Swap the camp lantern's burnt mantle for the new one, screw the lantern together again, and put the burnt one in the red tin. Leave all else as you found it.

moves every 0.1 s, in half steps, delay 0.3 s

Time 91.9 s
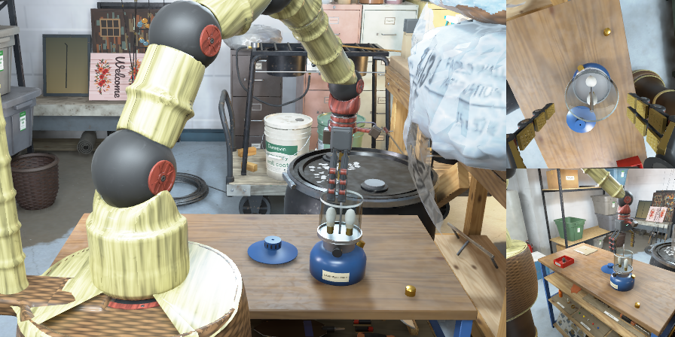C520 R558639591499600502477501403132e506510520

R417542546500500500460
R425552542500500502460
R431564539
R438574537502500500460
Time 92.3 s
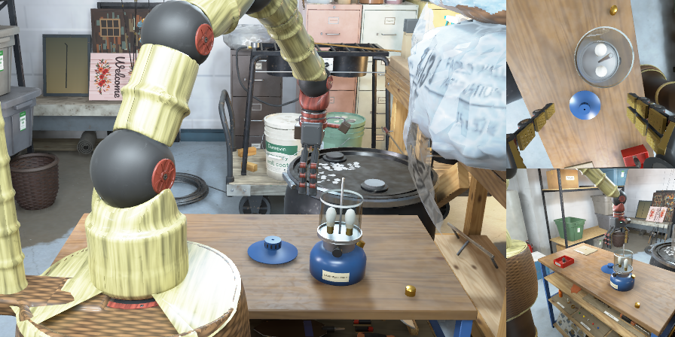C520 R540642602499600501478500403132e497510526

R444580526502500500460
R453582517502500500460
R465582511502500500461
R476574506
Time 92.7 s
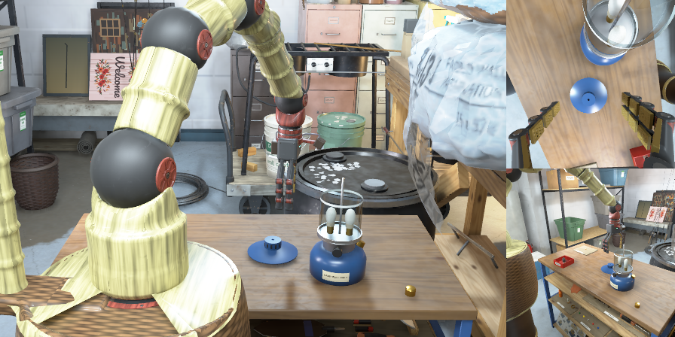C520 R527656611499600500478499403113e492519535

R484556501
R492530501
R496510498
hold
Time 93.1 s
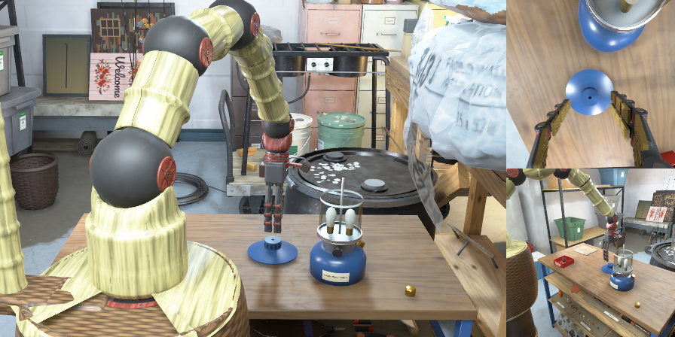C520 R520673613499600500477500403076e490530542

hold
hold
R498510500
R494526502
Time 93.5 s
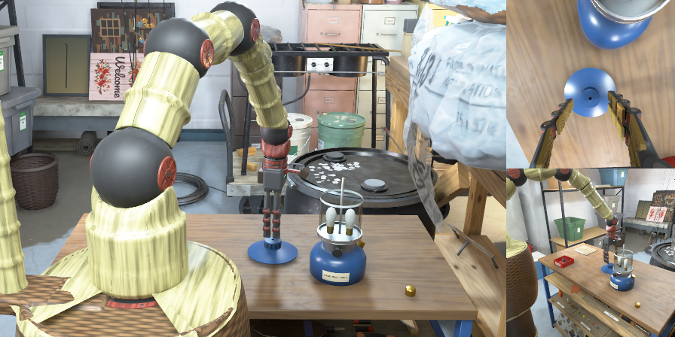C520 R520676613499600500477500403070e490533543

R492538501
R494538500
R496532498
R496522498
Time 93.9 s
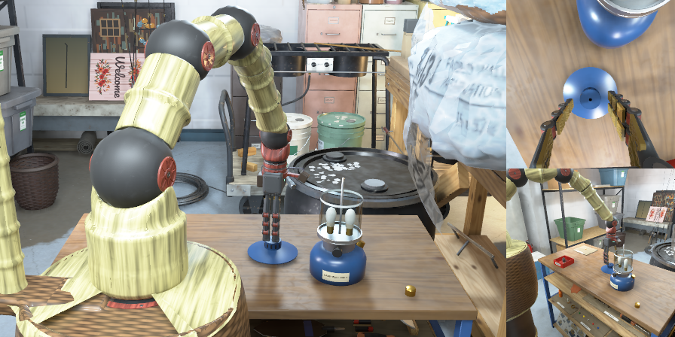C520 R519680614499600500477500403070e490535544

R498508498
hold
hold
R498496498502500500468
